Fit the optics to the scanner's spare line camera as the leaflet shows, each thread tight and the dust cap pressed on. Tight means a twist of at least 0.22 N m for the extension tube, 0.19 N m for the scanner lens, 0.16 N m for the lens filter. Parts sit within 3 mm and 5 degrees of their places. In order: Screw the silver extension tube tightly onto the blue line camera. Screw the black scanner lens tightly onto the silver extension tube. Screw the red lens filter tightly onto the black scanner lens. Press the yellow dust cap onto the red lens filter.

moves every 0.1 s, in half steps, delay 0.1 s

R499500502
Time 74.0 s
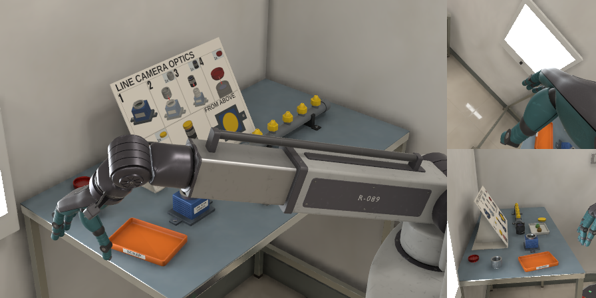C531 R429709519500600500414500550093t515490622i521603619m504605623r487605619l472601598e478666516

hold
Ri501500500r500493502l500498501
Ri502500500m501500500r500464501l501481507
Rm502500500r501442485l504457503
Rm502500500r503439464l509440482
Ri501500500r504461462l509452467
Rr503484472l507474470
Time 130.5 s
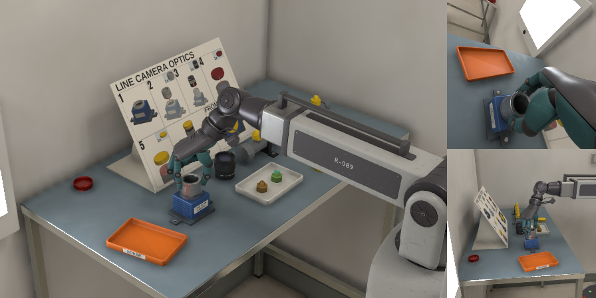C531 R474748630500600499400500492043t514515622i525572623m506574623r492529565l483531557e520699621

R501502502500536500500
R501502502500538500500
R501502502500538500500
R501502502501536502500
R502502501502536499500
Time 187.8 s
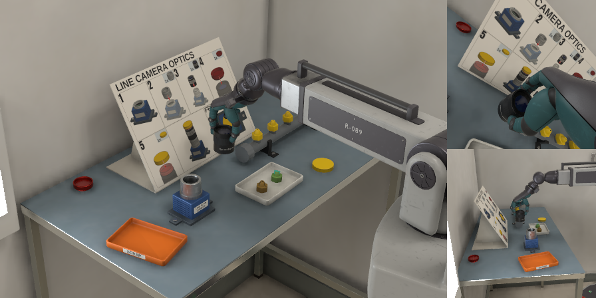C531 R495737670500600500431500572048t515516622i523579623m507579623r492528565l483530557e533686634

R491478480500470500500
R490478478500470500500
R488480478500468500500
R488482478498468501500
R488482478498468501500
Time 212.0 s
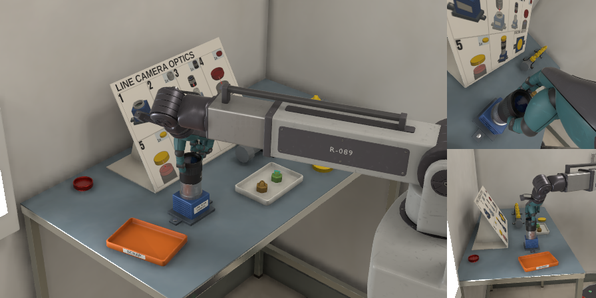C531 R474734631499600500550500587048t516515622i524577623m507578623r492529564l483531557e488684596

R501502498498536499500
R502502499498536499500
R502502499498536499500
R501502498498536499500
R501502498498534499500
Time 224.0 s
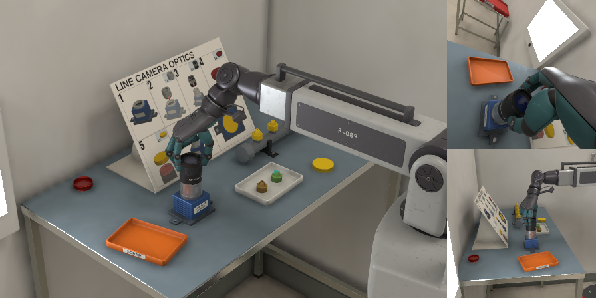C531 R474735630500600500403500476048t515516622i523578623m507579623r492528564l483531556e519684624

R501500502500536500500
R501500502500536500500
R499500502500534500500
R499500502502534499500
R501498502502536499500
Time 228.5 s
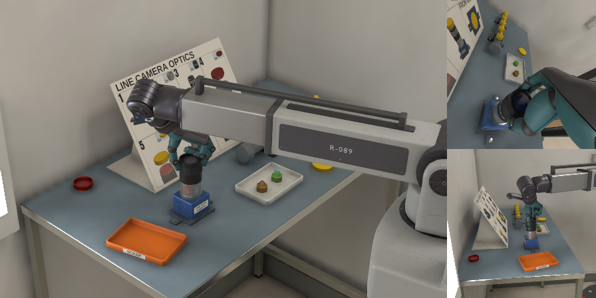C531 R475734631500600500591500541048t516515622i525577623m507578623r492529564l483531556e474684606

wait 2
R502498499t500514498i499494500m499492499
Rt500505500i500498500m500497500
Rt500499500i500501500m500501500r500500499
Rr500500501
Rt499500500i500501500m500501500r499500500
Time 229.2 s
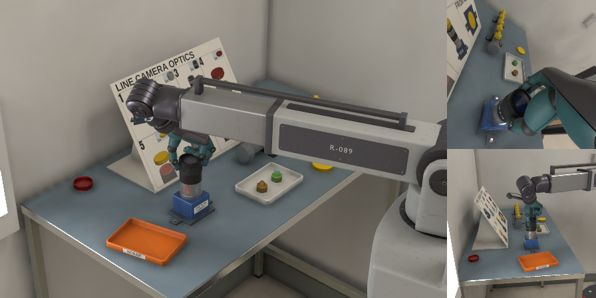C531 R475734630500600501592500539051t516513622i524579623m507579623r492529564l483531556e474684606

Rt499499500i500501500m500501500r500500499
Rt499497500i500503500m500503500r500500499
Rt499494499i500507500m500506500r500500503l500500503
Rt499492500i499509500m500509500r500499505l500500509
Rt500495500i499507500r499502509l500500507
Rt500498500l500501509
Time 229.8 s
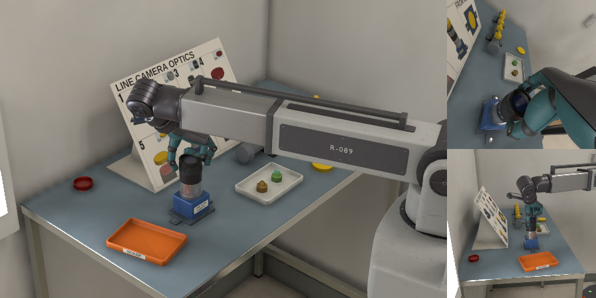C531 R475734630500600501592500540067t515506622i524588623m507587623r492528569l482530561e474684606

Rr500501504
Rm499501500r500501503l500502505
R501500502500494500500r500501503l500501502
R501500502500486500500l500501502
R500500500500482500500l500501502
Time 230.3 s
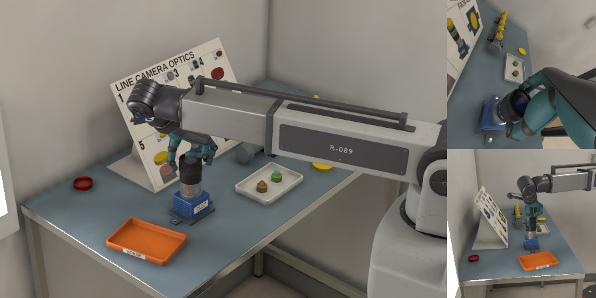C531 R475734630500600500590500543070t515505622i523590623m506590623r492531577l482532568e474684606

R499500502500478500500r500500501
R499500502500472500500
R501502502500466500500
R501502502500464500500
R500500500500464500500
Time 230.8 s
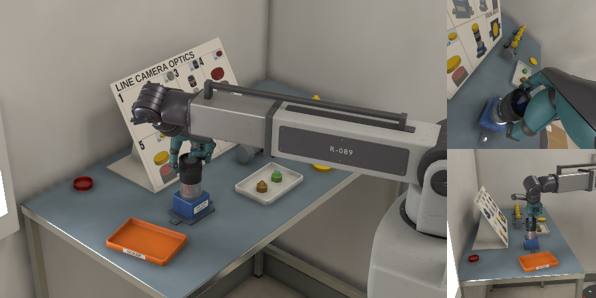C531 R475735630500600500576500565070t515505622i523590623m506590623r492531578l482533570e479684601

R500500500500464500500
R499500502500464500500
R499500502500464500500
R501500502501464502500
R501500502501464502500
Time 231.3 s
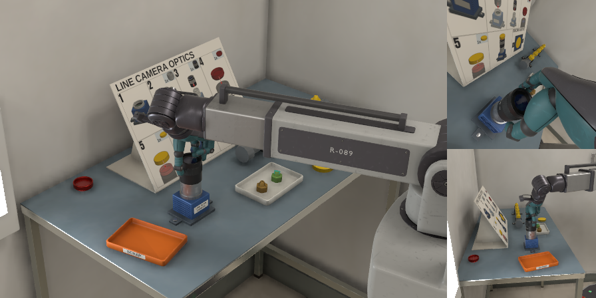C531 R474734630500600500549500587070t515505622i523590623m506590623r492531578l482533570e486684596

R501500502500464500500
R499500504500464500500
R501500504500464500500
R501500502501464502500
R499500502501464502500
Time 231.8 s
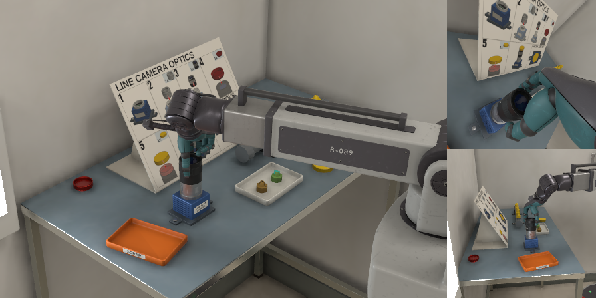C531 R475734630501600500515500599070t515505622i523590623m506590623r492531578l482533570e496684594

R499500502500464500500
R500500500500464500500
R500500500499464502500
R501500502499464502500
R501500502500464500500
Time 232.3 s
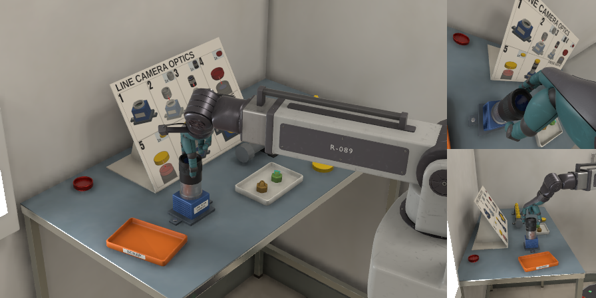C531 R474734630500600500480500598070t515505622i523590623m506590623r492531578l482533570e506684594

R501500502500464500500
R501500502500464500500
R501500502500464500500
R499500502499464502500
R499502502499464502500
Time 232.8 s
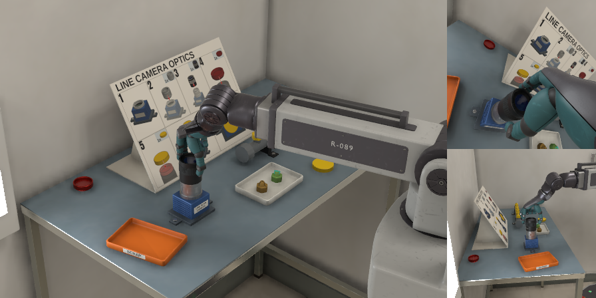C531 R475734630501600500447500585070t515505622i523590623m506590623r492531578l482533570e514684597

R501502502500462500500
R501500502500464500500
R499500502500464500500
R499500502498464501500
R499500502498464501500
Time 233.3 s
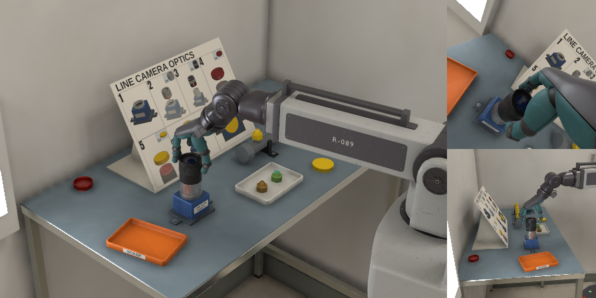C531 R474734630500600500421500561070t515505622i523590623m506590623r492531578l482533570e519684603

R501500502500464500500
R501502502500464500500
R501502502498462501500
R501500502498462501500
R499500502500464500500
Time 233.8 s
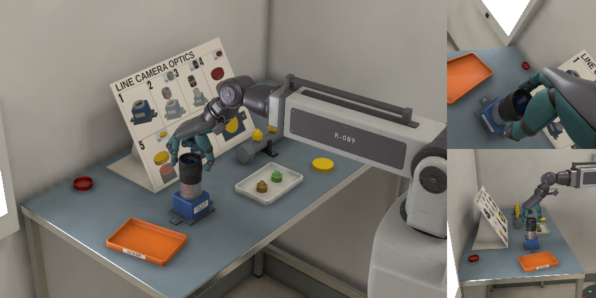C531 R474734630500600500404500529070t515505622i523590623m506590623r492531578l482533570e522684610

R499500502500464500500
R501502502498464501500
R501502502498464501500
R499500502500464500500
R498500501499464498500
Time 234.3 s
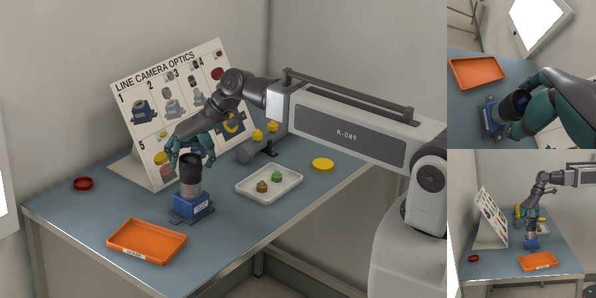C531 R474735630500600500400500498070t515505622i523590623m506590623r492531578l482533570e522685619

R500500500499464498500
R501500502500464500500
R499500504498464501500
R499500502498464499500
R499500502499464498500
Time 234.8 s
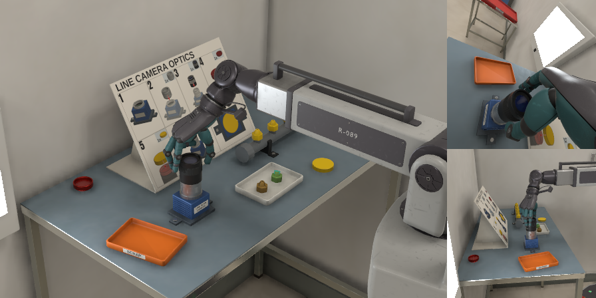C531 R474734630500600500408500460070t515505622i523590623m506590623r492531578l482533570e518684627

R499500502500464500500
R498500501498464501500
R498500501498470499500
R501500502499476498500
R501500502500482500500
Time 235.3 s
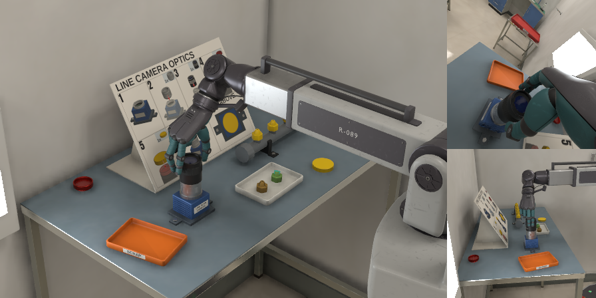C531 R474734630500600500426500433070t515505622i523590623m506590623r492531578l482533570e511684635

R501500502500486500500
R499502502500492500500
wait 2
Rt500501500m500498500
Rt500505500i500496500m500495500
R501500502
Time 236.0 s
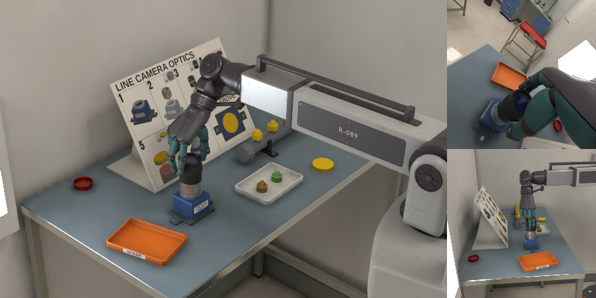C531 R474734630500600500432500426070t515505622i523590623m506590623r492531578l482533570e509684637

Ri500495500m500495500
Rt500502500i500495500m500495500
Rt500502500i500494500m500495500
Rt500502500i500494500m500495500
Rt500503500i500495500m500495500
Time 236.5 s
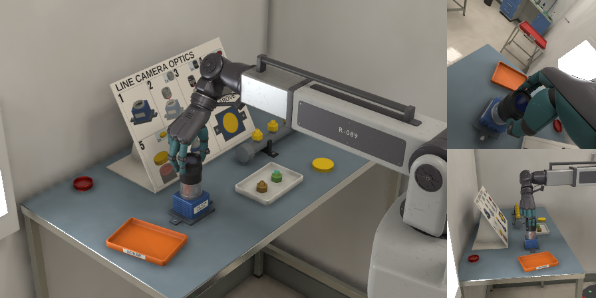C531 R474734630500600500432500426056t515511622i523582623m506582623r492531578l482533570e509684637

Rt500504500i500495500m500495500
Ri501500500m500499500
Rt500504499i500498500m500497499r500500499
Rt500514498i499493500m500492498r500499496l501499498
Rt501522496i499488499m500487497l501499496
Rt501523495i499487499m500486497r500499496l502499496
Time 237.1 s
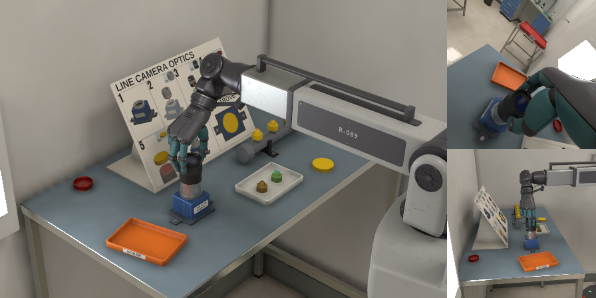C531 R474734630500600500432500427049t516514622i524578623m506579623r492531577l482532570e509684637

Rt502525494i499485498m500485496r500499496l502500496
Rr500499496l502500496
Rr500499496l501499496
Rr500499496l501499496
Rr500499496l500499496
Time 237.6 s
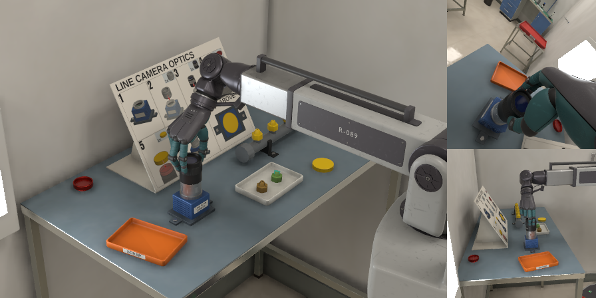C531 R474734630500600500432500427048t516515622i524577623m506577623r492529571l484531562e509684637

Rr500499496
R500500500500506500500r500499496l500500498
R500500500500512500500
R501500502500516500500t502525494r500500497l500501499
R501500502500520500500
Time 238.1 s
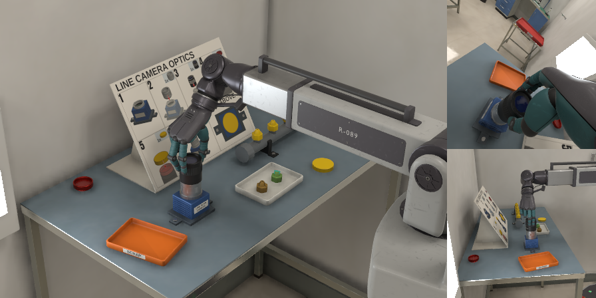C531 R474734630500600500428500431047t515515622i524577623m506578623r492528567l483530558e510684636

R501500502500528500500
R501500502498534501500t503525494r500501498
R501500502498536501500
R501500502500536500500
R501500502502536499500
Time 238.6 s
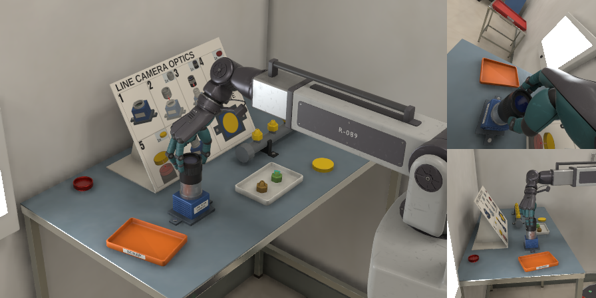C531 R474734630500600499411500455047t515515622i524577623m506578623r492529565l483531557e515684631

R501500502500534500500
R501500502501534502500
R501500502501536502500
R501500502500536500500t504525494i498486498r500500498l501500500
R501500502500536500500
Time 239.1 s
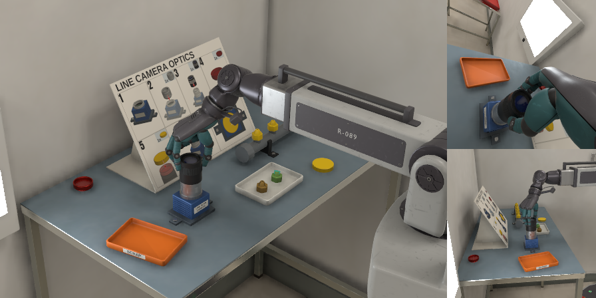C531 R474734630500600500401500483047t515515622i524577623m506578623r492529564l483531557e520684623

R501500502500536500500
R500500500500536500500
R500500500500536500500
R502500499502536499500
R502500499502536499500
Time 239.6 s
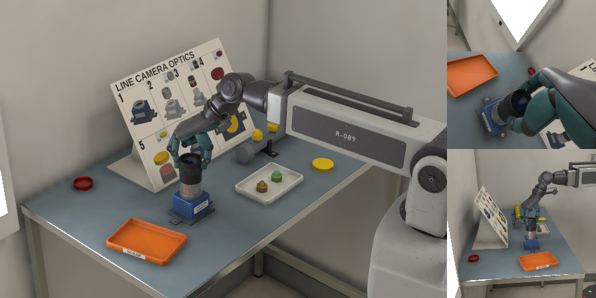C531 R474734630500600499402500521047t516515622i524577623m506578623r493529564l483531556e522684615

R502500501500536500500
R502500501500536500500
R502500499500536500500
R502500499500534500500
R501500502500534500500
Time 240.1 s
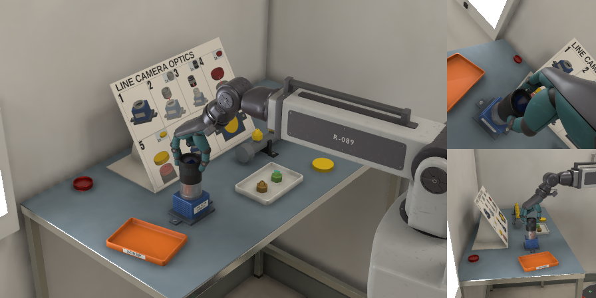C531 R474734631500600500415500553047t516515622i524577623m506578623r493529564l483531556e521684607

R502500501502536499500
R502500499502536499500
R500500500500530500500
R500500500500524500500
R502500499500518500500
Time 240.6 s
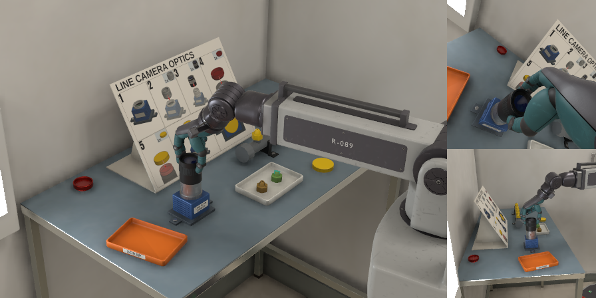C531 R474734631500600500435500576047t517515622i524577623m506578623r493529564l483531556e518684600

R500500500500514500500
hold
Rt501525494i498485498
R502500499500502500500
hold
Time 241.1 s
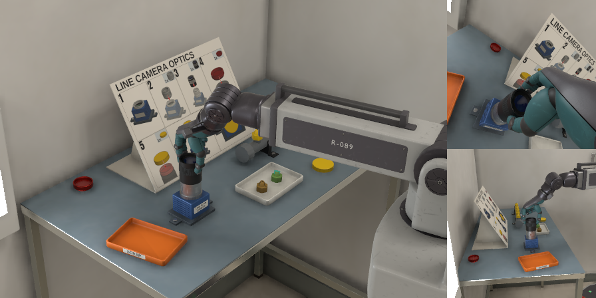C531 R474734631499600500442500581047t517515622i524577623m506578623r493529564l483531556e516684599

hold
R502500501499506498500
R502500501499512498500
R500500500500516500500
R502500499500520500500
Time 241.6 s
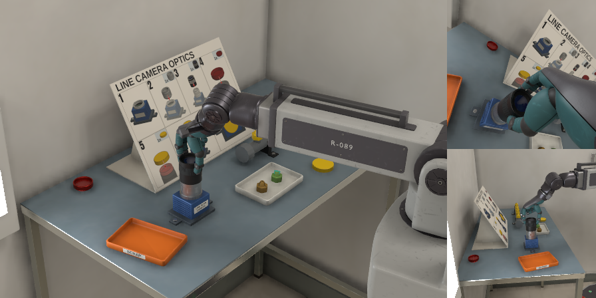C531 R474734631500600500447500585047t517515622i524577623m506578623r493529564l483531556e515684598

R502500499500528500500
R500500500500534500500
R502500499500536500500
R502500499500536500500
R502500499499534498500
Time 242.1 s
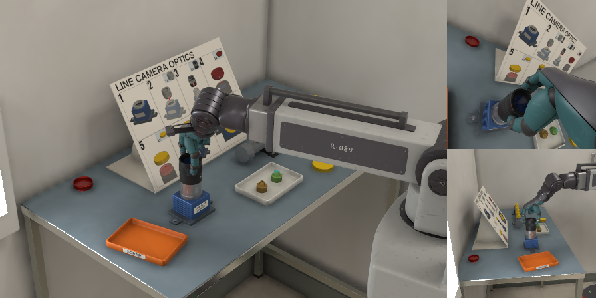C531 R474734631499600500474500597047t517515622i524578623m506578623r493529564l483531556e509684595

R502500499499534498500t500524494
R500500500500536500500
R502500499500536500500
R502500499499536498500
R500498500499536498500
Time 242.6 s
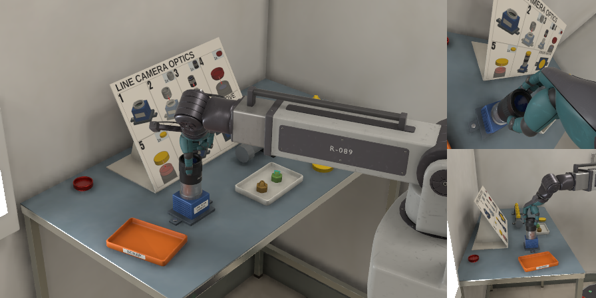C531 R474735631499600500508500600047t516515622i524577623m506578623r493529564l483531556e501684594

R500500500499536498500
R502500499500536500500
R502500499500536500500
R502500499499534498500
R500500500499534498500
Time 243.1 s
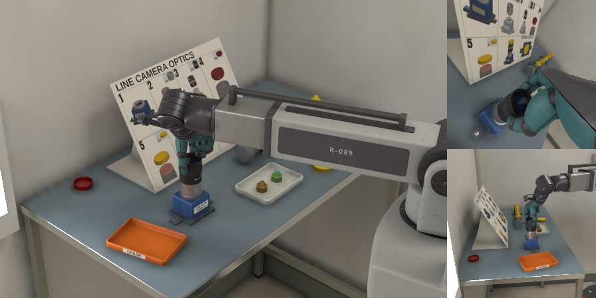C531 R474735631499600501541500591047t516515622i524577623m506578623r493529564l483531556e491684595

R500500500498536499500
R502498501498536501500
R501498502500536500500
R500500500499536498500
R502500499499534498500
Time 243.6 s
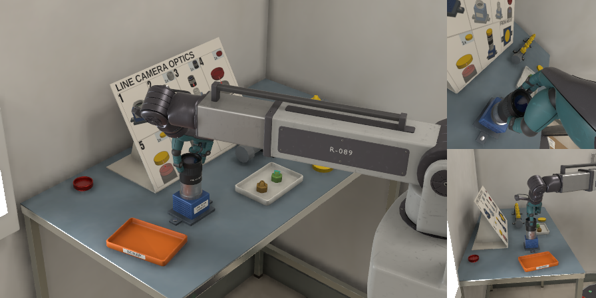C531 R474734631500600500569500572047t516515622i524577623m506578623r493529564l483531556e482684599

R502500499500534500500
R502500499500534500500
R502500499498530499500
R502500499498524499500
R500500500500518500500
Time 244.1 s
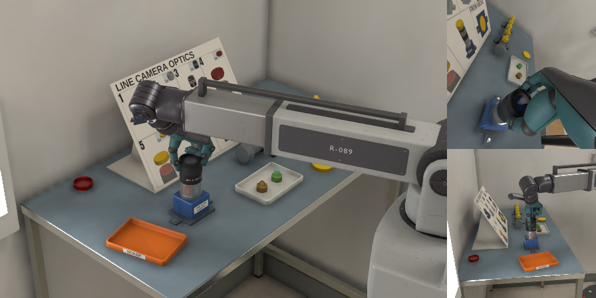C531 R475735631500600500588500547047t517515622i524577623m506577623r493529564l483531556e476684604

R500500500500514500500
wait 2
Rt499519496i498489499m500489498
Rt500506499i499496500m500496499r500500499
Rt500499500i500501500m500501500r500500499
R502500499500500500500r499500500
Rt500499500i500501500m500501500r499500500
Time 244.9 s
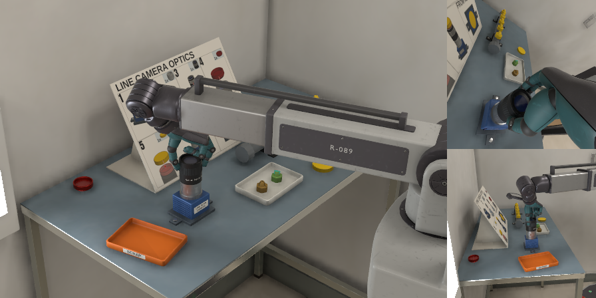C531 R475734630500600500592500540050t517514622i524578623m506579623r493529564l483531556e474684606

R501500502r500500499
Rt499497500i500503500m500503500r500500499
Rt498494500i500507500m500506500r500500503l500499504
Rt498491499i500509500m500509500r500499505l500500505
Rt499494500i500508500m500508500r499501508l499501509
Rt499498500l500500506
